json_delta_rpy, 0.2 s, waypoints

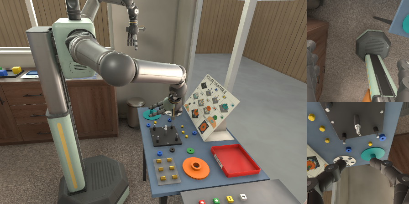R 463 -332 178, 11 49 -86, -96 28 4, 38, tips 0 -28 145, 23 103 129, 0 27 146, -23 103 129. L 421 268 415, 0 0 -100, 0 -100 0, 126, tips 0 76 145, 23 -74 147, 0 -74 147, -23 -74 147. Base. Camera 91 -1064 696, 31 82 -48, 94 -34 4

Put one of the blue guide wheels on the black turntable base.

{"right": {"position": {"x": -4.2, "y": -9.8, "z": -8.7}, "rotation": {"roll": -9.5, "pitch": 2.5, "yaw": -1.2}, "thumb": {"thumb_x": 0.0, "thumb_y": -0.3, "thumb_z": -0.2}, "index": {"index_x": 0.0, "index_y": 0.3, "index_z": -0.1}, "middle": {"middle_x": 0.0, "middle_y": -0.1, "middle_z": 0.1}, "ring": {"ring_x": 0.0, "ring_y": 0.3, "ring_z": -0.1}}, "left": {"position": {"x": 0.6, "y": 0.7, "z": -0.4}, "rotation": {"roll": -0.1, "pitch": -0.1, "yaw": 0.0}}, "base": {"forward": 0.2, "left": 0.1, "turn_left": 0.0}}
